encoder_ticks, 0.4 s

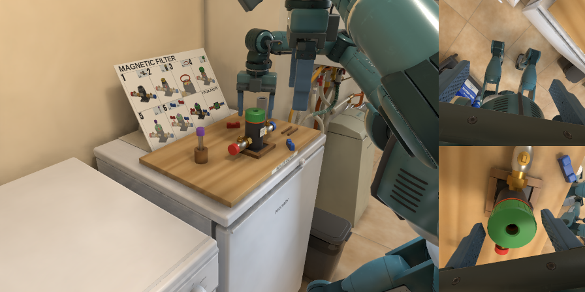R joints 140 57 -124 101 -64 95 131, 425 -314 142, 0 0 -100, -100 7 0, 77. L joints 136 22 -84 82 133 -115 73, 345 75 331, 0 0 -100, 0 -100 0, 110. Torso joints 256. Base. Camera 391 572 474, 14 -88 -45, -99 -16 0
3637,2699,635,3198,1321,3125,3540,77,3596,2295,1093,2986,3562,740,2881,110,256,0,0,2048

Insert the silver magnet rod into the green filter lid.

3655,2661,668,3134,1354,3181,3509,77,3595,2295,1093,2986,3562,740,2881,110,256,0,0,2048
